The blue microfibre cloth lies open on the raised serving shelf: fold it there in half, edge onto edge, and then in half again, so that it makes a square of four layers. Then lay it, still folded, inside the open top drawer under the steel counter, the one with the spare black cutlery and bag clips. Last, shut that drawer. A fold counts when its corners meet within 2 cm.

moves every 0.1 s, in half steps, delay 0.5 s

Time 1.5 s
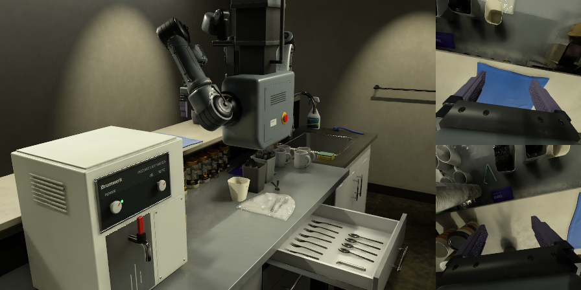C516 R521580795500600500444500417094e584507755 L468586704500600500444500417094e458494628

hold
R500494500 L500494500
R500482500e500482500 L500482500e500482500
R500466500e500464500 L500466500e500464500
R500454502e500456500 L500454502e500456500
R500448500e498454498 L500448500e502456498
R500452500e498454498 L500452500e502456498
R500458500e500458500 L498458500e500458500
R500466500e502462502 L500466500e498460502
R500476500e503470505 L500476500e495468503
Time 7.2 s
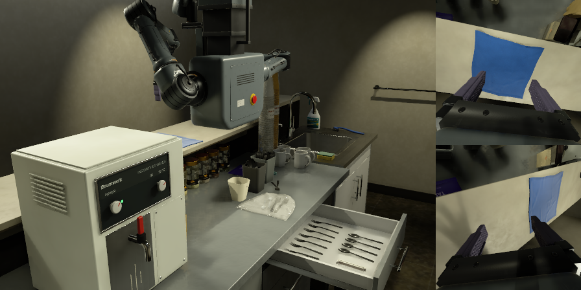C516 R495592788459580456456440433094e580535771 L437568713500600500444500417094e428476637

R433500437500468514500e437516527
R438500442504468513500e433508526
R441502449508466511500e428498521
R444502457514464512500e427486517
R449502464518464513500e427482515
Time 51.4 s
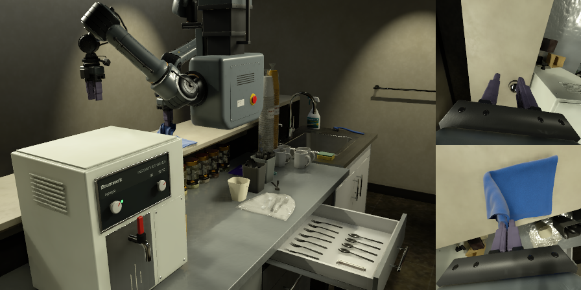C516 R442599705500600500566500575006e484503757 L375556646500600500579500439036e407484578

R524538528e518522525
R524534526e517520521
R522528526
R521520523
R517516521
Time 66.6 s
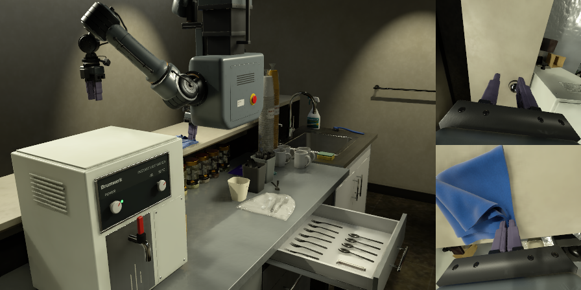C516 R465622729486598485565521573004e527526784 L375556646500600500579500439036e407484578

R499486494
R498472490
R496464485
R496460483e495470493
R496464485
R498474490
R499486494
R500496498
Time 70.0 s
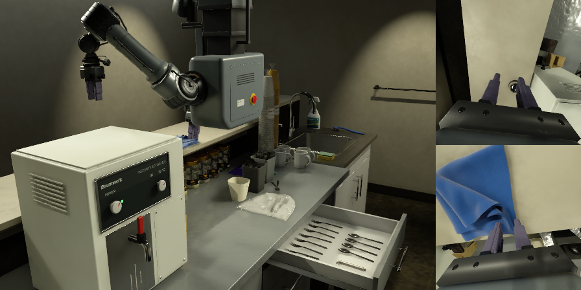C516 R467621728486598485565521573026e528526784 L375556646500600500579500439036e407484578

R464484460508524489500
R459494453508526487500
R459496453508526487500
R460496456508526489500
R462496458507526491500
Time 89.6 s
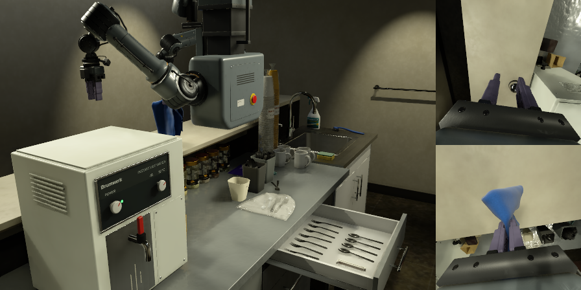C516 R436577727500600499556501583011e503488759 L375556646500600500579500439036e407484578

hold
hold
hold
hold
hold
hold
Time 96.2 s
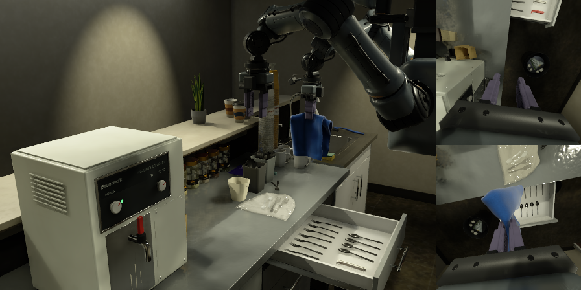C516 R589577631500600499556501583011e656488662 L528556550500600500579500439036e559484482

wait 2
R502502500
R513514506
R526530512498500502500
R538546518495500503500
R547558521495500503500
R557568525493500503500
R562576530493500503500e554546547
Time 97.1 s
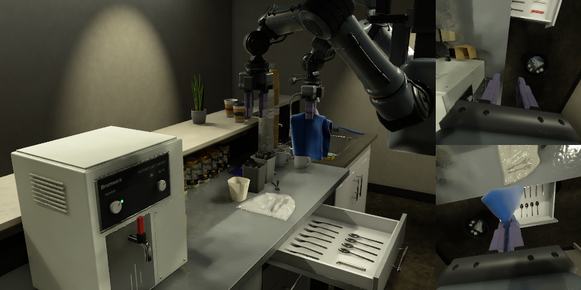C516 R590577631500600499556501583011e656488662 L528556550500600500579500439036e559484482

R564576530493500505500e558552543
R565576528495500505500e563572550
R566578530495500505500e569594551
R566578530493500503500e575592542
R564576530493500503500e582590531
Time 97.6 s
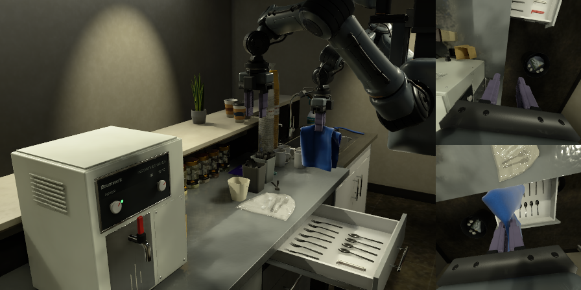C516 R602593637498600495556505583011e665497673 L528556550500600500579500439036e559484482

R566578530495500505500e588586517
R566578530495500505500e592580506
R564578530495500503500e591576498
R564576530495500503500e591570487
R564576530495500505500e590556479
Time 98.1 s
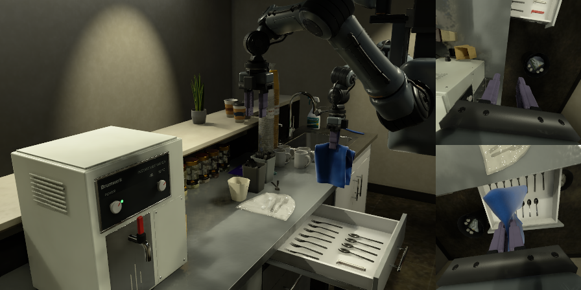C516 R620614645494599489556512582011e683518686 L528556550500600500579500439036e559484482

R566576532493500505500e583542470
R566576532493500505500e571530470
R564576530495500505500e561520471
R564578530495500505500e548516475
R566578530495500503500
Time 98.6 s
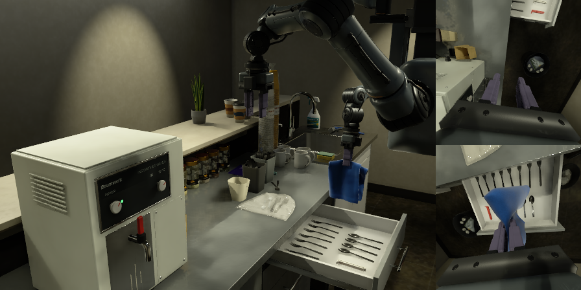C516 R639636654490598485555518581011e708539687 L528556550500600500579500439036e559484482

R564576530495500503500
R561578527495500505500
R554578520495500503500
R530576503e474522512 Le500500498
R502574486502500500500
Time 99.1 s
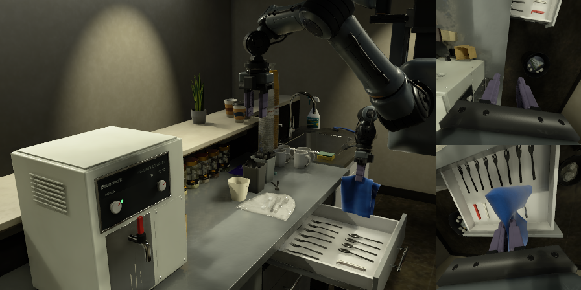C516 R657658662487597479554524580011e726547680 L528556550500600500579500439036e559484482

R488578470504500499500
R479564462505500497500
R475548464507502497500
R473546462507500497500
R474544458507500497500
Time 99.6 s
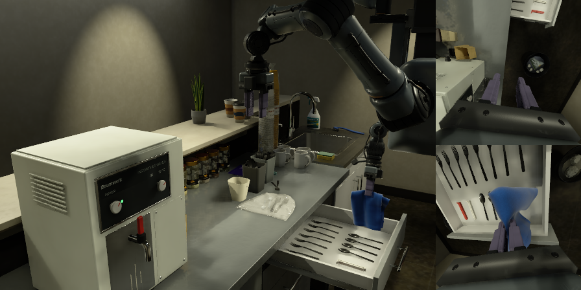C516 R669678667485596477554528580011e726550679 L528556550500600500579500439036e559484482

R472542459507500495500
R474540460509500493500
R473540462509500493500
R477540464511500494500
R478540468513500492500
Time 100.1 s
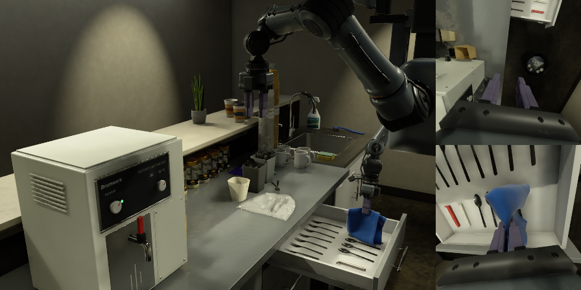C516 R663695657488598482554522581011e711562684 L528556550500600500579500439036e559484483

R480538469514500490500
R480536471516500490500
R484534475518500489500
R485530478518500487500
R487526482518500489500
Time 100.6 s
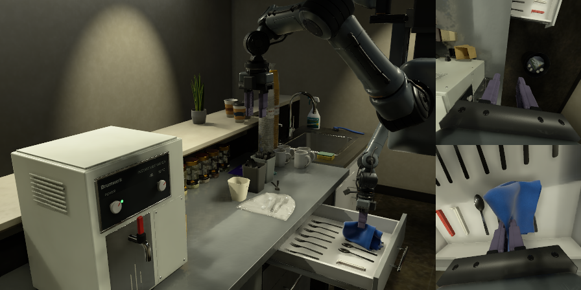C516 R656706646494599490555512582010e696574683 L528556550500600500579500439036e559484482

R490522486516500490500
R495512491509500493500
hold
R502500502502500498500
hold
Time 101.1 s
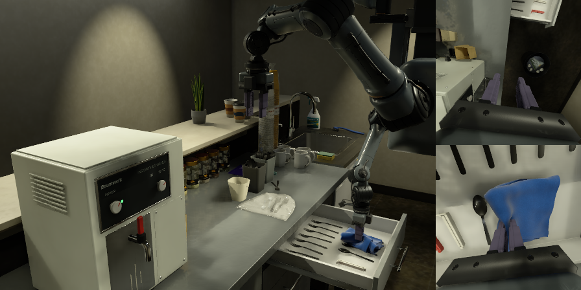C516 R651716639504600505556494583010e681587677 L528556550500600500579500439036e559484482

hold
hold
R505486509498500502500
R509472518493500505500
R514460526491500507500
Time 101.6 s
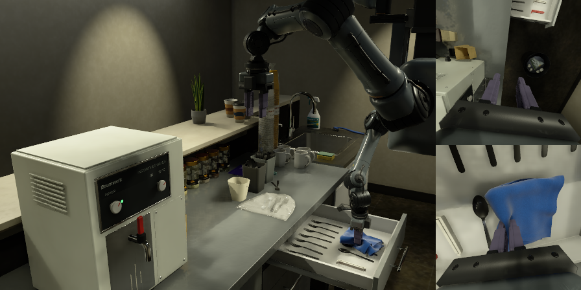C516 R650718638508599511555486582010e675592673 L528556550500600500579500439036e559484482

R516454529489500506500
R518450531489500506500
R519448533491500507500
R522450532491500505500
R522452532493500505500
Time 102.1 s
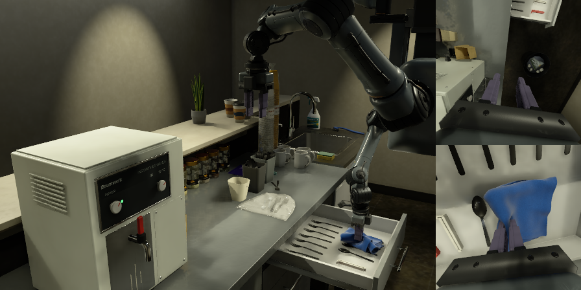C516 R652714640505600508556490582010e678589676 L528556550500600500579500439036e559484482

R523452536493500505500
R527454538493500503500
R526458540493500503500
R528464541495500503500
R530472545495500503500
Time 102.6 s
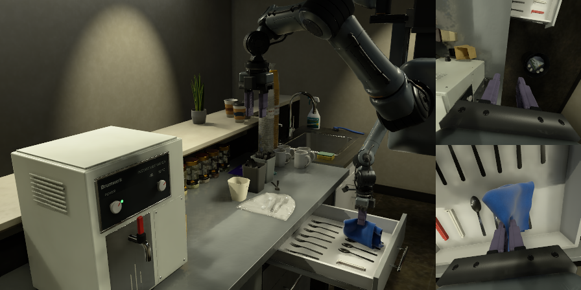C516 R657700649500600499556501583010e693574683 L528556550501600500579500439036e559484482

R530478545
R531486547498500502500
R532496545498500502500
R528506543498500502500
R525510538498500502500
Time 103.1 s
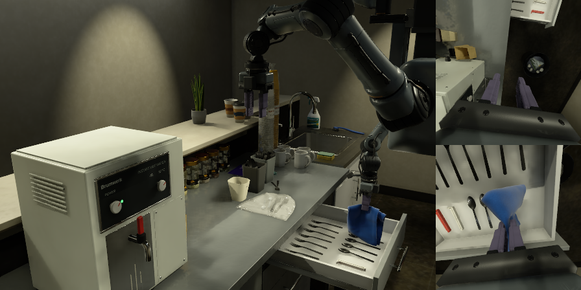C516 R665688660496600495556506583010e710562684 L528556550501600500579500439036e559484482

R522508532498500502500
R518506525
R510504516
hold
hold
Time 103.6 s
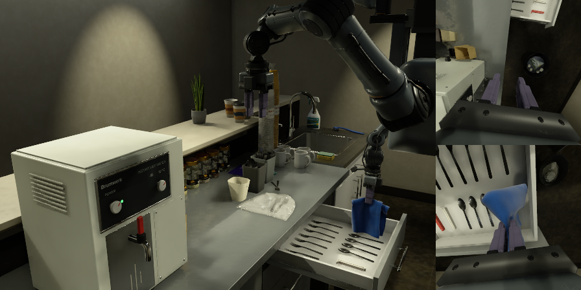C516 R673687673495600492555509583010e720556682 L528556550500600500579500439036e559484482

hold
hold
hold
hold
hold
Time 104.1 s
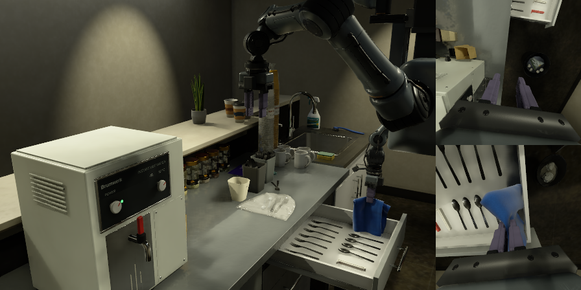C516 R676688677494600492555510583010e721556681 L528556550500600500579500439036e559484482

hold
hold
hold
hold
hold
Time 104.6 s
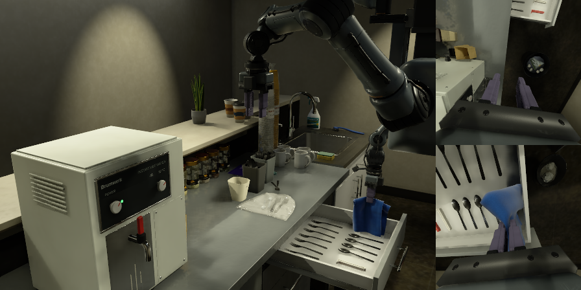C516 R676688677494600492555510583010e721556681 L528556550500600500579500439036e559484482

hold
hold
hold
hold
hold
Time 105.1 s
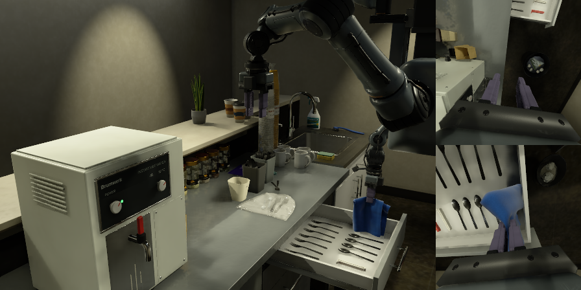C516 R676688677494600492555510583010e721556681 L528556550500600500579500439036e559484482

hold
hold
hold
hold
hold
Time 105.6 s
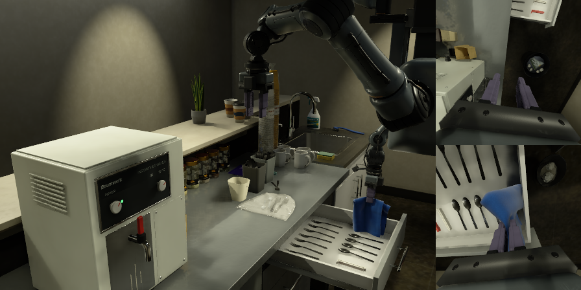C516 R676688677494600492555510583010e721556681 L528556550500600500579500439036e559484482

hold
hold
hold
hold
hold
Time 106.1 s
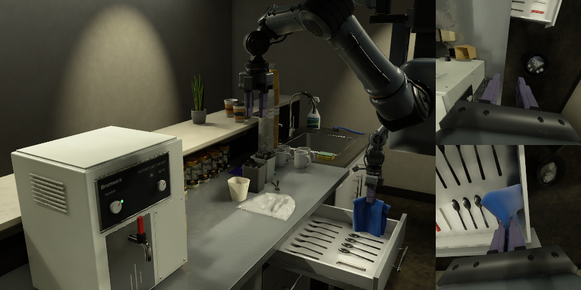C516 R676688677494600492555510583010e721556681 L528556550500600500579500439036e559484482

R494512489
R485526478498502500500
R478532468e462524510
R477532466e462520510
R475528462
R474524458
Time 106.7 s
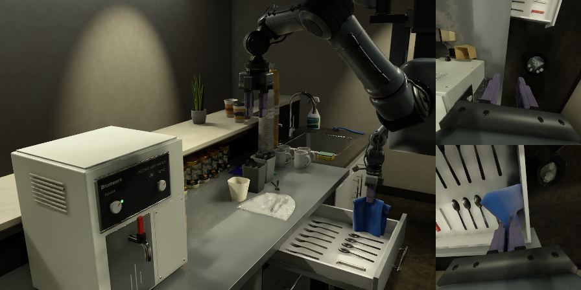C516 R676688677494600492555510583010e720556681 L528556550500600500579500439036e559484482

R470522455
R468522455
R470524457
R472526459502500500500
R473528462502500498500
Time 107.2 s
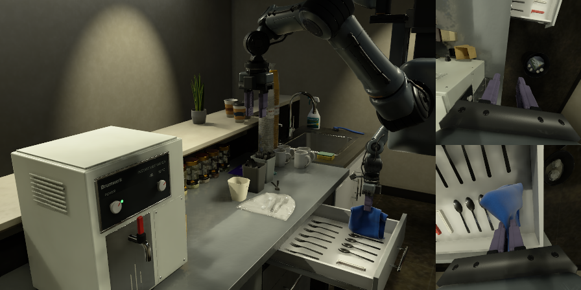C516 R670696669495599491556510582010e712562683 L528556550500600500579500439036e559484482

R475530462502500498500
R477532466504500499500
R478534468505500497500
R480534471507500495500
R482530473509500493500
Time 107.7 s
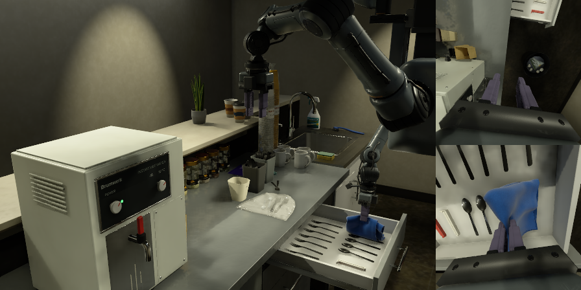C516 R662703656495600492556509582010e700572683 L528556550500600500579500439036e559484482

R485528476511500492500e448534482
R485526480513500492500
R487522482514500490500
R490516484514500490500
R495508491
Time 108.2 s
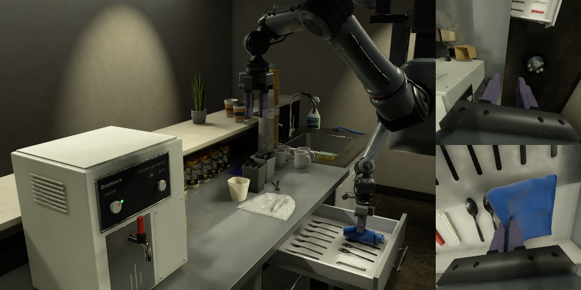C516 R656712647498600497556504583010e690580681 L528556550500600500579500439036e559484482

hold
R500500502502500500500
hold
hold
hold
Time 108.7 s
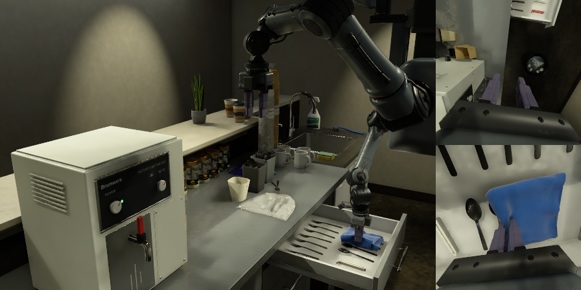C516 R652718642506599508556490582010e678590675 L528556550500600500579500439036e559484482

R502500500500500498530
hold
hold
hold
hold
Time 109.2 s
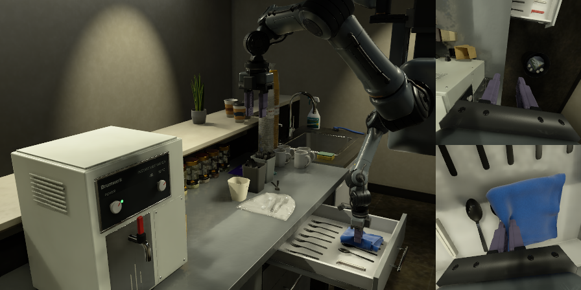C516 R652719641506599510556488582010e677590674 L528556550500600500579500439036e559484482

hold
hold
hold
hold
hold
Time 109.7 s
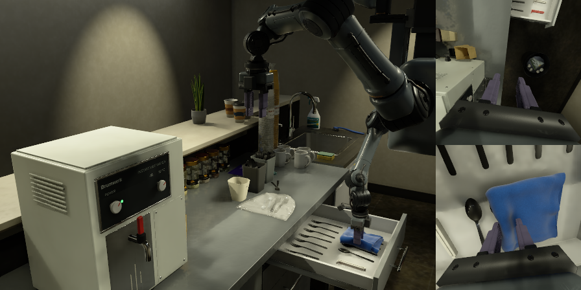C516 R652719641507599510556488582040e677590674 L528556550500600500579500439036e559484482

R498496500
R496482497
R497466495
R495454493500500502500
R498446490
R499436482499500504500
R502428476499500508500
R504418470496500512500
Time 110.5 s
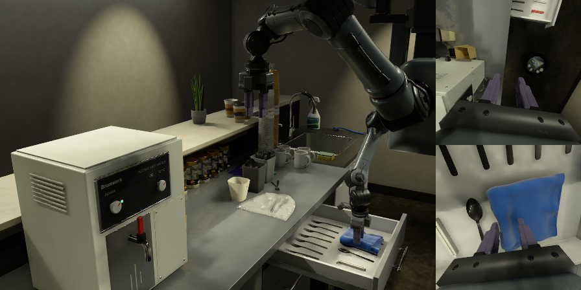C516 R652717641507599510556488582040e677590675 L528556550500600500579500439036e559484482

R507416469496498512500e537460520
R509424469498498512500e534464517
R506436473499500510500
R505450479497500508500
R502468486497500506500
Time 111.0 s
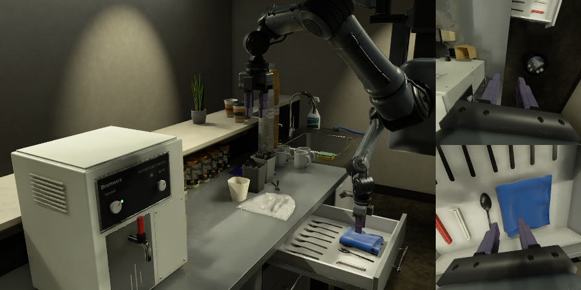C516 R651701637503600509556491582040e683582680 L528556550500600500579500439036e559484482

R501484494
hold
hold
hold
R513504492502500502492
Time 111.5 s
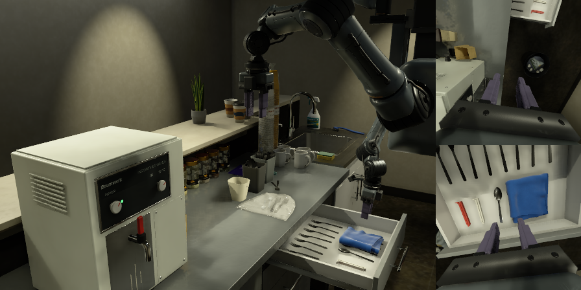C516 R653681629493600506556499583040e692573684 L528556550501600500579500439036e560484482

R527506482
R541510472502500502500
R548512467503500505492
R552512465503500507500e550508487
R549510467503500507492e555510484
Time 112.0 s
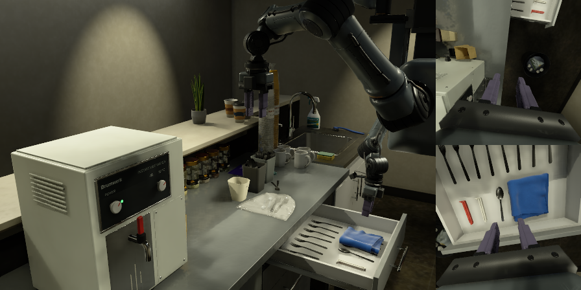C516 R653679629492599506556500583040e693572684 L528556550500600500579500439036e560484482

R549510469e548518479
R548512467503500505492e536530477
R547512469503500507500e525542471
R551512469503500507495e519548467
R558514462505500509500e528564452
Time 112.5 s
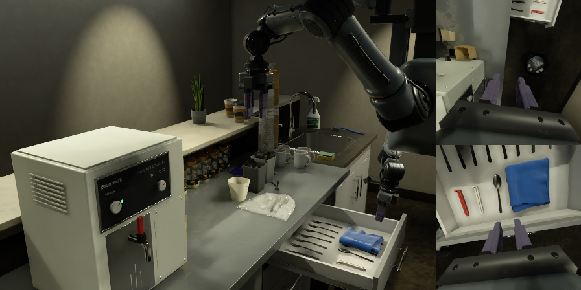C516 R665682620488599509556500583021e702575682 L528556550501600500579500439036e560484482

R570518452505498509497e542570434
R577528449507498509500e558564424
R570540454508500511500e561552418
R552560465510500514500e552542425
R529580480510500514500e528540435
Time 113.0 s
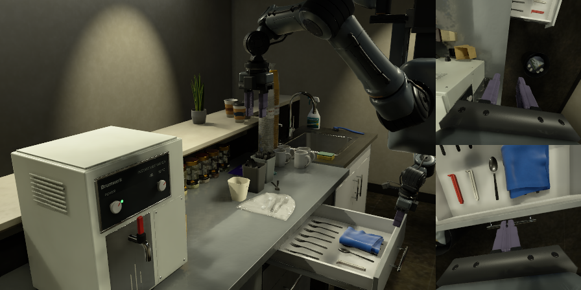C516 R681686610483598511556500583003e713587672 L528556550500600500579500439036e559484482

R511592492508500513500e502544446
R500592498506500511500e487544454
R489578508507500509500e482536461
R477562517507500509500e482528471
R468538522505500509500e484518487
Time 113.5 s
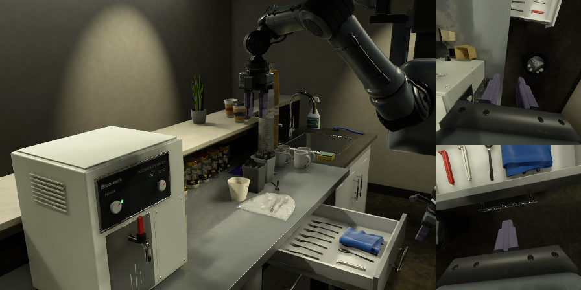C516 R697697600474595518556500583000e725598656 L528556550501600500579500439036e559484482

R464516525503500505500
R461502529503500505500
R459500530503500505500
R449500533505500507500
R433500544508502511500
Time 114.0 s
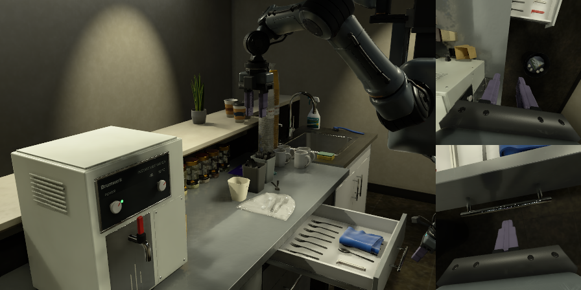C516 R694719601464590524555500583000e723609643 L528556550500600500579500439036e559484482

R423502551508502513500
R423502551508500513500
R423502551510500514500e470506510
R425502551510500514500
R423502551508500513500
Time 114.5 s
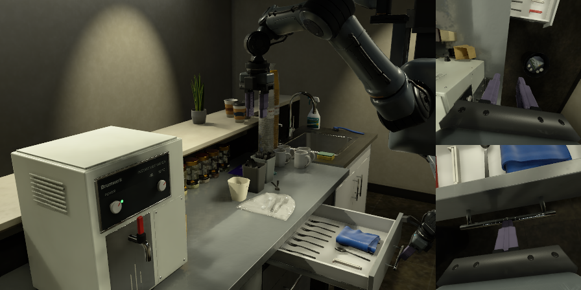C516 R684719608460587527556500583000e720610645 L528557550501600500579500439036e560484482

R421502553508500513500
R421502553510500514500
R421502553510500514500
R422500551508500511500
R423500551508500511500
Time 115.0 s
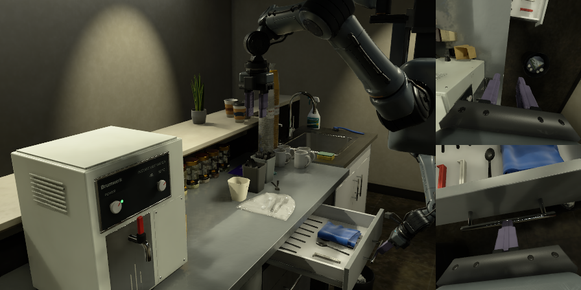C516 R663719622449579534556500583000e713611648 L528557550501600500579500439036e559484482

R422500551508500513500e461508502
R423500551508500513500
R423500551508500511500
R426500549509500509500
R430500546507500509500
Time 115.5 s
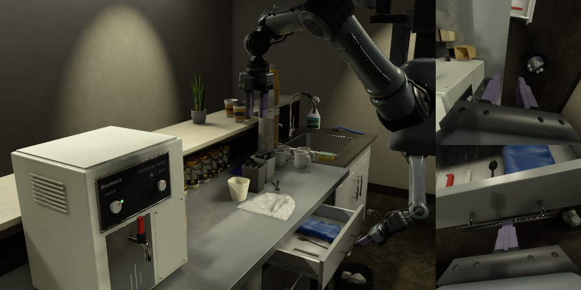C516 R646719634441570540556500583000e707612649 L528557550501600500579500439036e559484482

R435498543505500509500
R437498541505500507500
R437498541505500507500
R437498543503500507500
R437498541503500507500
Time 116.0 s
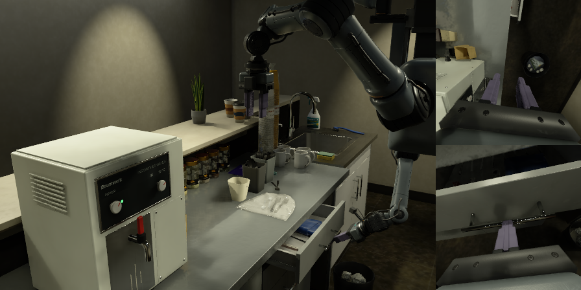C516 R624720648433560545556500583000e696615648 L528557550500600500579500439036e559484482

R441500540505502507500
R446500534
R457500528504500503500
R469500520
R484500510502500502500
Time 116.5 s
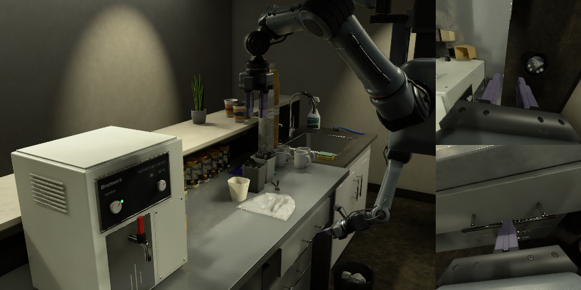C516 R608720659430554547556500583000e687617647 L528556550500600500579500439036e559484482

R493500503
hold
hold
R496500501
R493500503
